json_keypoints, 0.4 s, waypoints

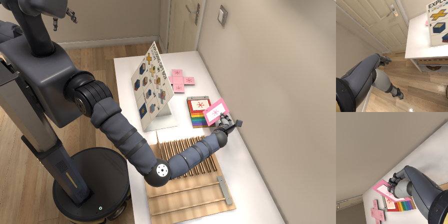R 561 -520 143, 67 73 -14, 49 -58 -65, 0, tips 15 41 124, 23 53 125, 6 52 125, -10 42 56, -22 42 51. L 317 374 342, 0 0 -100, -100 0 0, 96, tips 15 12 123, 21 -106 124, 4 -106 125, -13 -107 122, -28 -104 102. Base. Camera -168 -729 1002, 50 38 -78, 66 -75 6
{"right": {"points": [479.9, -606.8, 159.8, 555.6, -513.7, 149.5, 565.5, -525.3, 136.5], "thumb": [15.2, 41.5, 123.6], "index": [22.7, 52.8, 124.9], "middle": [6.1, 52.0, 124.9], "ring": [-9.9, 42.1, 56.4], "little": [-21.9, 41.9, 51.0]}, "left": {"points": [317.2, 373.9, 462.2, 259.3, 374.0, 342.2, 375.3, 374.0, 342.2], "thumb": [15.0, 12.0, 123.1], "index": [21.1, -105.7, 124.2], "middle": [4.0, -106.2, 125.3], "ring": [-12.6, -106.9, 121.5], "little": [-28.1, -104.4, 102.2]}, "base": [0.0, 0.0, 0.000]}

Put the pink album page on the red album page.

{"right": {"points": [521.5, -537.6, 151.2, 600.0, -449.2, 128.4, 602.0, -457.8, 110.5], "thumb": [16.2, 60.5, 115.5], "index": [21.4, 42.9, 121.0], "middle": [5.2, 41.7, 119.5], "ring": [-9.9, 43.0, 55.4], "little": [-21.6, 41.9, 50.9]}, "left": {"points": [316.8, 374.1, 462.2, 258.8, 374.1, 342.2, 374.8, 374.1, 342.2]}, "base": [0.0, -0.2, 0.000]}
